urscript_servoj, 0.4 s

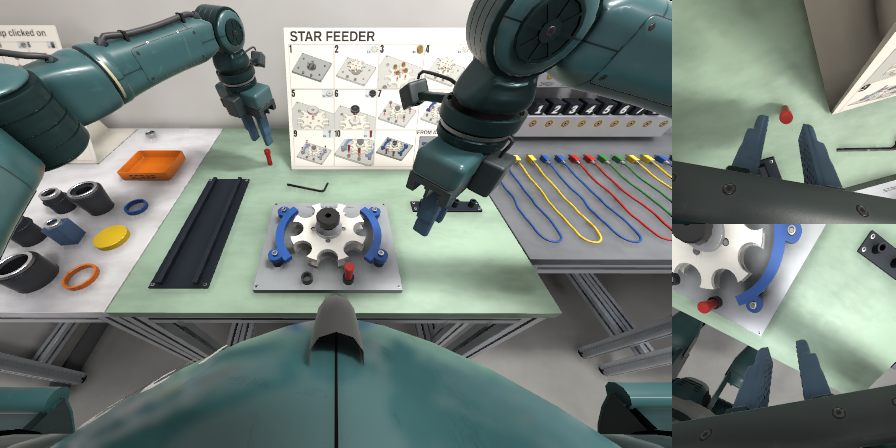R joints 101 42 -77 125 109 -101 43, 327 -129 132, 0 2 -100, 69 -72 -1, 26. L joints 98 22 -92 51 95 -86 -1, 640 180 81, 13 -7 -99, -50 -86 -1, 32. Torso joints 246. Base. Head 0 49. Camera 108 0 371, 66 0 -75, 0 -100 0
servoj([1.7635, 0.7348, -1.3363, 2.1873, 1.8999, -1.7611, 0.7436]) # right
rq_move(195) # right
servoj([1.7051, 0.3767, -1.6135, 0.8929, 1.6576, -1.5041, -0.0122]) # left
rq_move(180) # left
set_torso([0.246])
set_base([0.000, 0.000, 0.0000])
set_head([0.0006, 0.8495])

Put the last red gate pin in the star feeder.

servoj([1.8347, 1.0301, -1.3197, 2.0936, 1.9327, -1.8964, 0.4904]) # right
servoj([1.7044, 0.3805, -1.6137, 0.8996, 1.6562, -1.5009, -0.0092]) # left
set_base([0.000, 0.000, -0.0001])
set_head([-0.0013, 0.8480])
